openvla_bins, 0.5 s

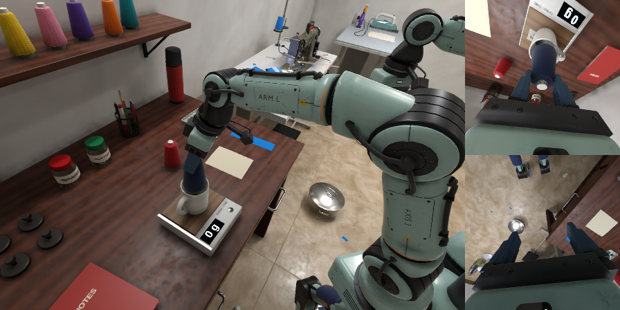R 395 -119 674, -9 73 68, -97 10 -24, 94. L -97 14 596, -37 62 69, -27 64 -72, 43. Camera 662, 9 -73 -68

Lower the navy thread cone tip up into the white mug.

128 128 128 128 128 128 255 127 134 134 128 128 128 103
